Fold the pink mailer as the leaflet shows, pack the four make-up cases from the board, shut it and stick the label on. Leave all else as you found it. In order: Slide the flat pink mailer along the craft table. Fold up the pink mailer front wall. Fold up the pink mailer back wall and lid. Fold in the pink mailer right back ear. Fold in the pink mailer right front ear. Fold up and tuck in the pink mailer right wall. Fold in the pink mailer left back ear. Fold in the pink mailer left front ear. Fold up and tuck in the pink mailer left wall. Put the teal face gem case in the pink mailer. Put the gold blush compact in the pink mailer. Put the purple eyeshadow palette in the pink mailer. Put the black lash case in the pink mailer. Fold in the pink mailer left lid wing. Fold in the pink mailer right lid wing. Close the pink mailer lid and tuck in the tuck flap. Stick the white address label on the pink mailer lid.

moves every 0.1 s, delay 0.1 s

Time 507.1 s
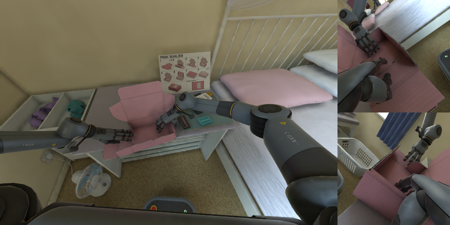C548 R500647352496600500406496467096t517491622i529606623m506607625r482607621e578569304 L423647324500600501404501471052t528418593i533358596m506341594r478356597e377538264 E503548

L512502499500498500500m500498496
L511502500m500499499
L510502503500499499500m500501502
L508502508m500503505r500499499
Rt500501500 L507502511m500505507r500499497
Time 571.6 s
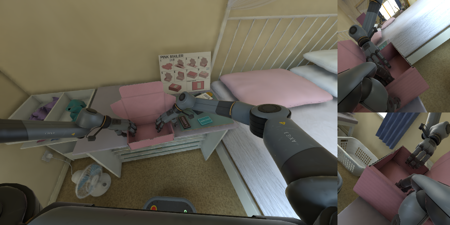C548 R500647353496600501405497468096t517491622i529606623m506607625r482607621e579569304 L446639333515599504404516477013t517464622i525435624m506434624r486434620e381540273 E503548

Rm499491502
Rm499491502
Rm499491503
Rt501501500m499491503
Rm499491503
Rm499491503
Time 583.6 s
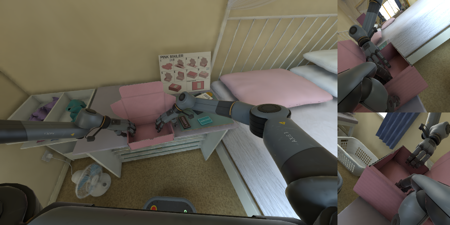C548 R499647353496600501405497468096t517491622i529606623m506607624r482607621e579569304 L445639333516599504404516477009t517461621i525436624m506436624r486435619e381540273 E503548

Rm499490503 Lt501491497i500504499m500502499r500501500
Rm499490503 Lt500501500i500499500m500499500r500499500
Rm499490503 Li500498500m500498500
Rm499490503 Lt500501499i500498500m500497500r500498500
Rm499490503 Lt500501499i500497500m500497500r500497500
Rm499490503 Lt500503500i500496500m500496500r500496500
Rm499490502 Lt500503500i500498500m500499500r500498500
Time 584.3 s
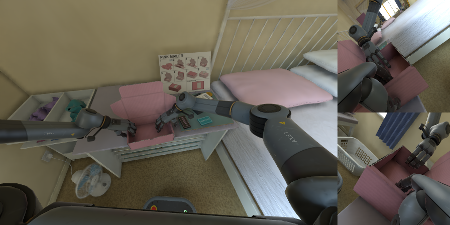C548 R499647353496600501405497468096t518492622i529606623m506607625r482607621e579569304 L445639333515599504404516477015t517465622i525433624m506433624r486433619e381540273 E503548

Rm499489502 Lt500502500i500501500m500501500r500501500
Rm499489502 Lt500506501m500501500
Rm499490503 Lt500506501i500501500r500500501
Rm499490503 L502505503499500502500t500506501i500499500
Rm499490503 L504510504499500504500t500504501m500499500r500499501
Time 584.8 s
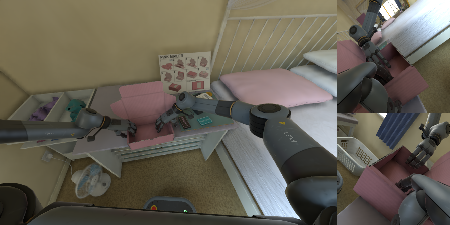C548 R499647353497600501405497468096t518491622i529606623m506607624r482607621e579569304 L445639333515599504404516477022t517471622i525433624m506432624r486432620e381540273 E503548

Rm499490503 L504513505
Rm499490503 L501513504500500502500
Rm499490503 L500509502
Rm499489503
Rm499490503
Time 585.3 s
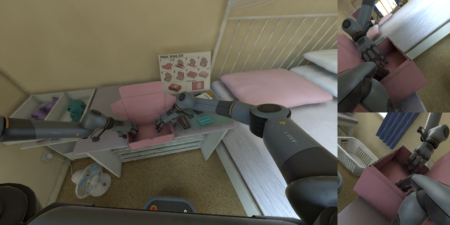C548 R499647353496600501405497468096t518491622i529606623m506607624r482607621e579569304 L446644334511599504403511477027t517475623i525432624m506431624r485431621e382542277 E503548

Rm499489503
Rm499489503
Rm499489503
Rm499489503
Rm499490503
Rm499490502
Rm499490502
Rm499490502
Rt500501500m499490503
Rm499490503
Rm499490503
Rm499489503 Lt500497500i500501500m500502500r500503500
Rm499489503 L499500502t500495500i500503500m500504500r500504500
Rm499489503 L499499502r500504500
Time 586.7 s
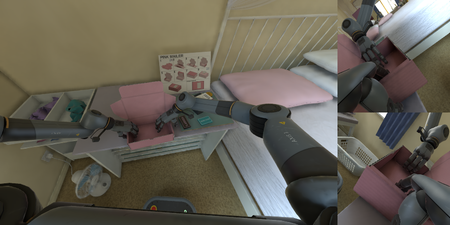C548 R499647353496600501405497468096t517491622i529606623m506607624r482607621e578569304 L446644334511599504403511477025t517474623i525432624m506432624r486433621e382542277 E503548

Rm499489503 Lt500496500i500503500m500504500r500504500
Rm499489503 Lt500497500i500503500m500504500r500504500
Rm499489503 Lt500497500i500503500m500504500r500504500
Rm499489503 Lt500496500i500503500m500499500r500499500
Rm499489503 Lt500501500i500503500r500499500
Rm499489503 Lt501493498m500502499r500501500
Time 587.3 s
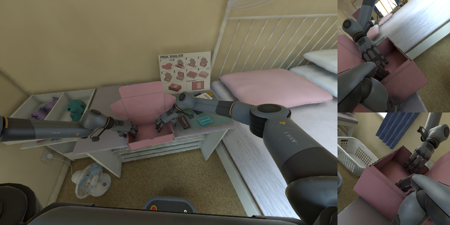C548 R499647353496600501405497468096t517491622i529606623m506607624r482607621e578569304 L446643335511599504403511477016t517469624i525437625m506436624r486436621e382542276 E503548

Rm499489503 Lt503478492i499511496m500508498r500503499
Rm499489503 Lt505466484i499518492m500511496r500505498
Rm499489503 Lt505464482i498520491m500511495r500506498
Rm499489503 Lm500510496
Rm499491503 Lt505470485i499516494m500508497
Rm499491503
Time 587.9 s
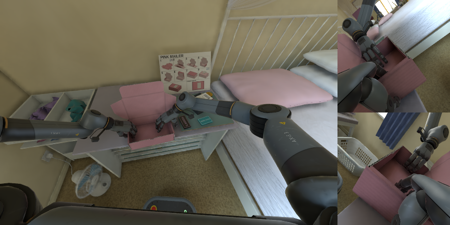C548 R500647353496600501405496468096t517491622i529606623m506606625r482607621e579569304 L445644334511599504403511477003t517462621i525442623m506441623r486441620e382542276 E503548

Rm499491503
Rm499491503 Lt505470484i499516493
Rm499492503
Rm499492503
Rt501501500m499492502
Rm499492502
Rm499492502
Rm499493503
Rm499493503
Rm499493503
Rm499493502
Rm499493502
Rm499493502
Rm499493503
Rm499493503
Rm499494503 Lt504471485m500509496r500504499
Rm499494502
Rm499494502
Rm499494502
Rm499494502
Rm499494503
Rm499494503
Rm499494503
Rm499494502
Rm499494502
Rm499494502
Rm499495502 Li499515493m500509495r500505498
Rm499495502
Rm499495502
Rm499495503
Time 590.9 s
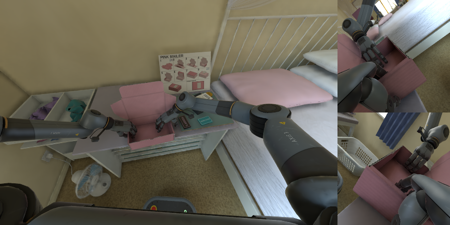C548 R500647353496600501405497468096t518492622i529606623m506607625r482607621e579569304 L445644334511599504403511477003t517462622i525442623m506442623r486442620e382542276 E503548

Rm499495503
Rm499495503
Rm499495502
Rm499495502
Rm499495502
Rm499495502
Rm499495502
Rm499495502
Rm499495502
Rm499495502
Rm499495502
Rm499495502
Rm499495502 Lt504471486i499514494
Rm499495503
Rm499495503
Rm499495503
Rm499495502
Rm499495502
Rm499495502
Rm499495502
Rm499495502
Rm499495502
Rm499495502 Lm500509495r500506497
Rm499496503
Rm499496503
Rm499496503
Rm499495502
Rm499495502
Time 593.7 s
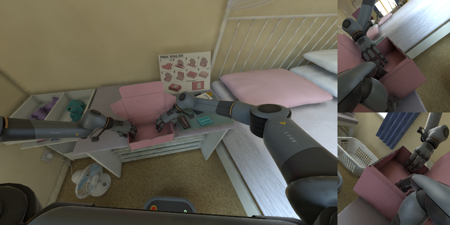C548 R500647353496600501405497468096t518492622i529606623m506607625r482607621e579569304 L445644334511599504403511477003t516462622i524442623m506442623r486442619e382542276 E503548

Rm499495502
Rm499496502
Rm499496502
Rm499496502
Rm499496502
Rm499496502
Rm499496502
Rm499496502
Rm499496502
Rm499496502
Rm499496502
Rm499496502 Lt504472487i499513495m500510495
Rm499496502
Rm499496502
Rm499496502
Rm499496502 L501501502
Rm499496502 L501504502
Rm499496502 L501507502
Rm499496502 L501509502
Rm499495502 L501510502
Rm499495502 Lt505468483i499515493m500507497r500502500
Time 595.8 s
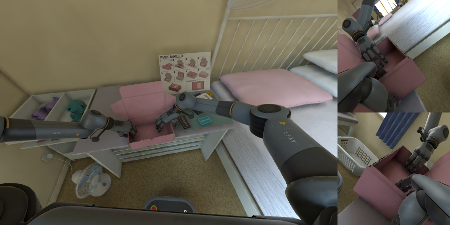C548 R500647353496600501405497468096t517492622i529606623m506607625r482607621e578569305 L445644335511599504403512477003t517462622i524443623m506442622r486442619e382542277 E503548

Rm499495502 L501510502
R502516497m499495502
Rm499496502
Rm499496502
Rm499496502 L502511502
Rt502500500m499496502
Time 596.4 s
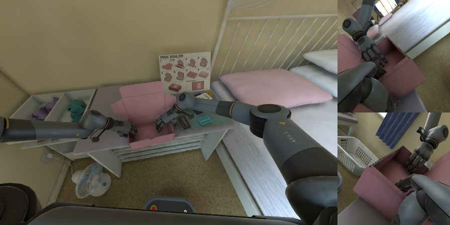C548 R500647353496600501405497469096t517491622i529606623m506607624r482607621e579569305 L445644335511599505403512477003t517461622i525442623m506442623r486441620e382543277 E503548

Rm499496502 L502510502
R502517497m499496502
Rm499496502
Rm499496502
Rm499496502
Rm499496502
Rm499496502
Rm499496502
Rm499496502
Rm499496502
Rm499496502
Rm499496502
Rm499496502
Rm499496502
Rm499496503
Rm499496503
Rm499496503
Rm499496502
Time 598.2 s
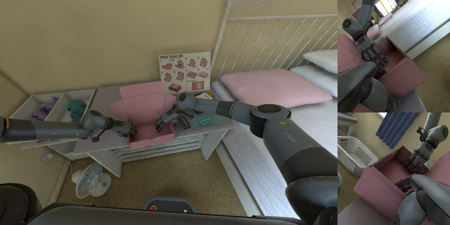C548 R500647353496600501405497469096t518491622i529606623m506607625r482607621e579569305 L445644335511599505403512477003t517461622i525442623m506442623r486441620e382543277 E503548

Rt501500500m499496502
Rm499496502
Rm499496502
Rt500501501m499496502
Rm499496502
Rm499496502
Rm499496502
Rm499496502
Rm499496502
Rm499497502
Rm499497502
Rm499497502
Rm499497502
Rm499497502
Rm499497502
Rm499497502
Rm499497502
Rm499497502
Rm499497502
Rm499497502
Rm499497502
Rm499497502
Rm499497502
Rt499500500m499497502
Rm499497502
Rm499497501
Rm499497501
Rm499497502
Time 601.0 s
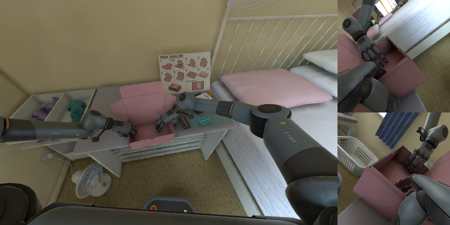C548 R500647353496600501405497469096t518492622i529606623m506607625r482607621e579569305 L445644335511599505403512477003t517461622i525442623m506442623r486441620e382543277 E503548

Rm499497502
Rm499497502
Rm499497502
Rm499497502
Rm499497503
Rm499497503
Rm499497503
Rm499497502
Rm499497502
Rm499497502
Rm499497502
Rm499497502
Rm499497502
Rt500500499m499497502
R502516498m499497502
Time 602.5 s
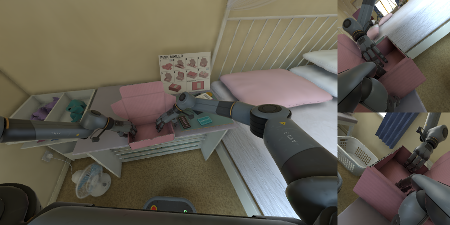C548 R500647353496600501405497469096t517492622i529606623m506607625r482607621e579569305 L445644335511599505403512477003t517461622i525442623m506442623r486441620e382543277 E503548

R502510498t500501500m499497502
R502501498m499497501
R503494498t500497500m499496501
R504489501t500495500m499497501
R503490503m500501500 L501510501
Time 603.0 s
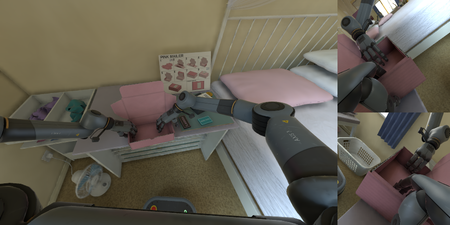C548 R501645352500600500405500468096t517490622i529606623m506605626r482607621e580567304 L446644335511599504403512477003t517461621i525442623m506442623r486441620e382542276 E503548

Rt500498500m500502499
hold
Rm500501499
hold
R500501501
hold
Rt500502501i500498501m500499500r500498500
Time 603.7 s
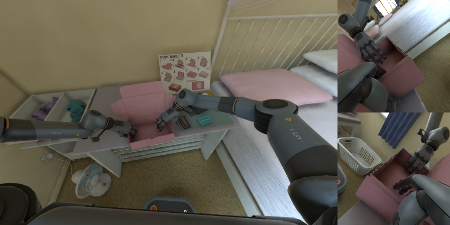C548 R501643352501600501406501467096t517487622i529606623m506607625r482607621e580565305 L445644335511599504403512477003t517461621i525442623m506441623r486441620e382543277 E503548

R502502504500504500500t500505502i500495502m500495500r500495500
R504502506500508499500
R504502505499506499500t500505501i500495501m500495500r500496500
R501502503499502500500t499506501i500496500m500495500r500496500
Rt499506500i500498499m500495500r500496500
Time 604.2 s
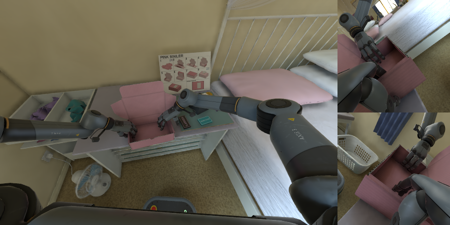C548 R503643353502600500403502474089t517493624i528598626m506601625r483601621e582564304 L445644335511599504403512477003t517461621i525442623m506441623r486441620e382543277 E503548

Ri500502498m500495500r500496500
Rt500503500i500503498m500495500r500496500
Rt500504500i500504498m500495500r500496500
Rt500504500i500504498m500495500r500495500
Rt500504500i501509498m500495500r500495500
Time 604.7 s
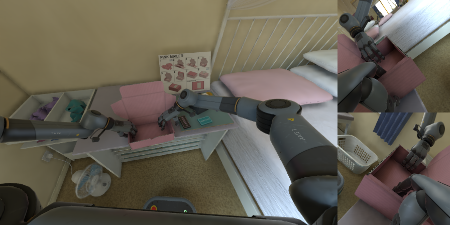C548 R503643353502600500403502475076t517501624i528594627m506593625r483595621e582564304 L445644335511599504403512477003t517461621i525442623m506441623r486441620e382543277 E503548

Rt500504500m500495500r500495500
Rt500504500m500495500r500495500
Rt500504500m500495500r500495500
Rt500504500m500495500r500495500
Rt500504500m500495500r500495500
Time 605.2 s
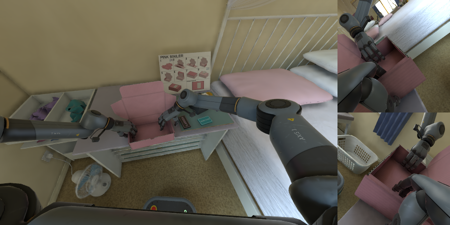C548 R503643353502600500403502474070t517507624i529601625m506585625r484586621e582564304 L445644335511599504403512477003t517461621i525442623m506441623r486441620e382543277 E503548

Rm500495500r500495500
Rt500503500m500495500r500495500
Rt500503500m500495500r500495500
Rt500503500m500495500r500495500
Rt500503500m500495500r500495500
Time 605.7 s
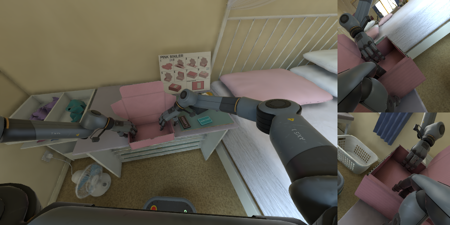C548 R503643353502600500403502474061t517511624i529601625m506577625r485579621e582564304 L446644335511599504403512477003t517461621i525442623m506441623r486441620e382543277 E503548

Rt500503500m500495500r500495500
Rt500503500m500495500r500495500
R500502503t500503500m500495500r500495500
Rt500503500m500495500r500495500
R500502503t500503500m500495500r500495500
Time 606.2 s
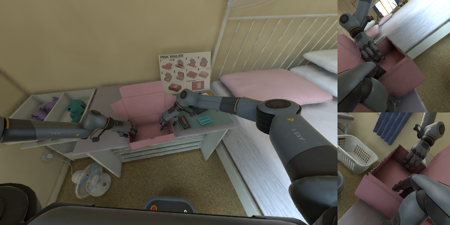C548 R503643353502600500403502474053t517516624i529601625m506569625r485571621e581565304 L445644335511599504403512477003t517461621i525442623m506441623r486441620e382543277 E503548

R501502503t500504500m500495500r500495500
Rt500504500m500495500r500495500
Rt500504500m500495500r500495500
Rt500504500m500495500r500495500
Rt500504500m500495500r500495500
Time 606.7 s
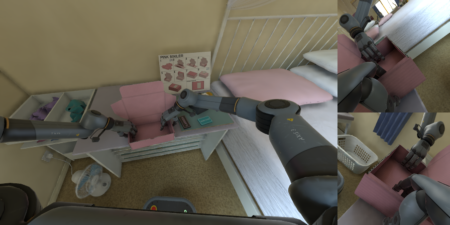C548 R503643353502600500403502474044t517521624i529601625m506561625r486563621e581565304 L446644335511599504403512477003t517461621i525442623m506441623r486441620e382543277 E503548

Rt500504500m500494500r500495500
Rt500504500m500494500r500494500
Rt500504500m500494500r501494500
Rt500505500m500499500r501494500
Rm500500499
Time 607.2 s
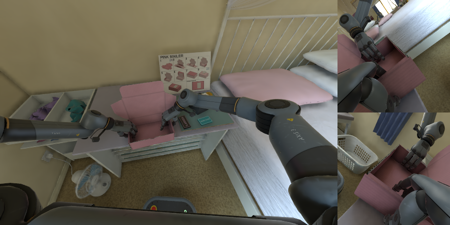C548 R503643353502600500403501474034t517527624i529601625m506554626r487555621e581565304 L446644335511599504403512477003t517461621i525442623m506441623r486441620e382543277 E503548

Rt500505500r500499499
Rt500505500
Rt500505498i500499500m500497499r499513500
Rt502519493i499490502m500493497r498518500
Rt504531485i499481503m500489494
Rt504535483i499482502m500487493
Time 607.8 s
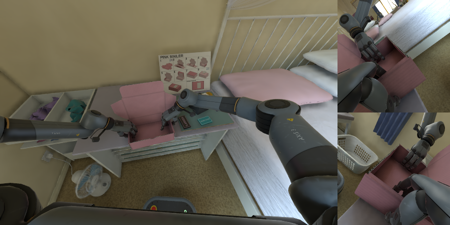C548 R503644354502600500403502474026t517533623i528595627m506555625r486565622e581565304 L446644335511599504403512477003t517461621i525442623m506441623r486441620e382543277 E503548

R498501501t504532484i499489500
Rt504531485i500495499m500482492r501493498
Rt506542482i499489494m500477491r501493498
hold
Ri500495494m500476489r500497500
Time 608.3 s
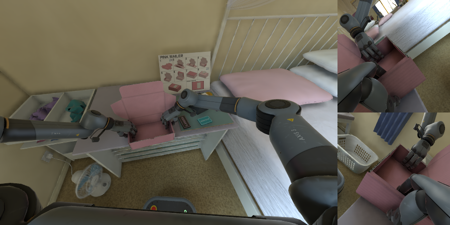C548 R504644354502600500403502474009t517537623i525569628m506557626r486567620e581565304 L445644335511599504403512477003t517461621i525442623m506441623r486441620e382543277 E503548

Ri500502498m500474486
hold
Ri500502501r500497500
hold
hold
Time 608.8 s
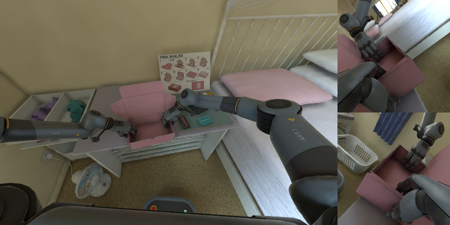C548 R504643354501600500403502474006t516539625i525565623m506558628r486563620e581564304 L445644335511599505403512477003t517461621i525442623m506441623r486441620e382543277 E503548

Rm500473485r500497499
R496503501 L501507501
R498502502 L501502501
R499502503 L501499501
Rt507540479m500471484r500498500 L501499501
R499502502 L501499502
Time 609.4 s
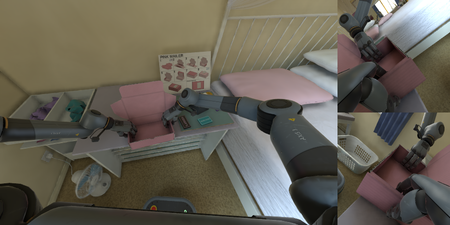C548 R504643354501600500404501474006t517539625i525566624m506559628r486560619e582564304 L445644334511599504403511477003t517461621i525441623m506441623r486441620e382542276 E503548

R499502503500502500500 L501499504
R498502506500503500500 L500499509500501500500
R497502509500503500500 L499499513500502500500
R497502511500503499500 L498500515500503499500
R496502511500504499500t507539479m500470482r500497499 L498500515
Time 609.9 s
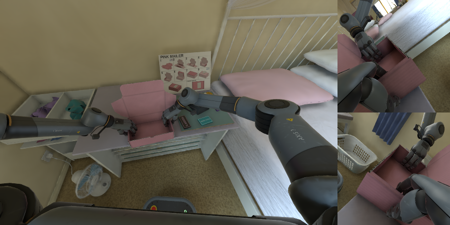C548 R504643356501600500403501475006t517540625i525566624m506559629r486561620e581565304 L445644338510599504403511478003t516461621i525442623m506441623r486441620e383542278 E503548

R496502510500504500500 L498500515500502500500
R496502510500504500500 L498500515500503500500
R496502511 L498500515500503500500
R496502511500503499500 L498500515500502500500
R496502510500504499500 L498500514500502500500
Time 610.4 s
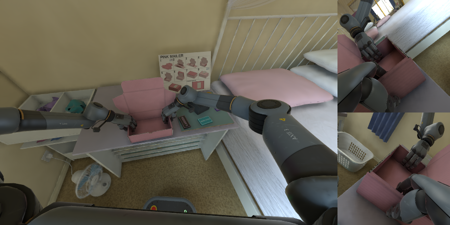C548 R503643362501600500402501479006t517539625i525566624m506558628r486560620e576566305 L443644346511599503402511483003t516461621i525441623m506441623r486441620e386545283 E503548

R497502508 L498500511
R498502505500502500500 L500499507500501500500
R499502503500502500500
R499502501m500469481r500498500
hold
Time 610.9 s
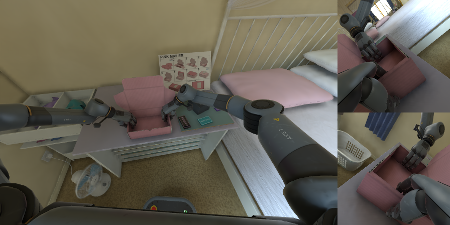C548 R502643365501600500402501482006t517540625i525566624m506559628r486560620e573567306 L442644351511599503402511485003t516461621i525441623m506441623r486441620e388546286 E503548

hold
Lt503482493i499509497m500505498r500502499
Lt500498500i500501500m500501500r500501500
Lt500501500i500499500m500499500r500499500
Lt500501500i500498500m500498500r500498500
Lt500501499i500498500m500498500r500497500
Lt500501499i500497500m500497500r500497500
Rt507538480m500468480r500497500 Lt501509500i501491500m500492500r499492500
Lt501518501i501485501m500486501r499489500
